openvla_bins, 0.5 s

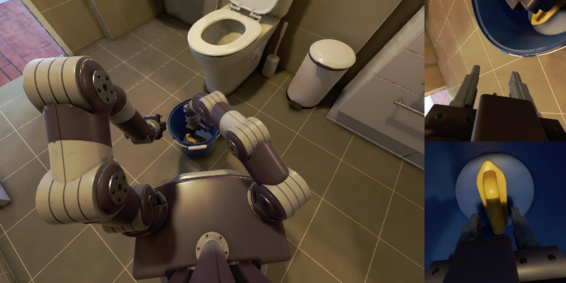R -98 -51 976, 0 44 90, 44 -81 40, 50. L -237 -82 741, -7 -26 96, 7 96 27, 50. Camera 972, 0 -45 -89

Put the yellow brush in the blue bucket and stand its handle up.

129 96 70 129 122 138 136 128 128 128 128 128 128 136
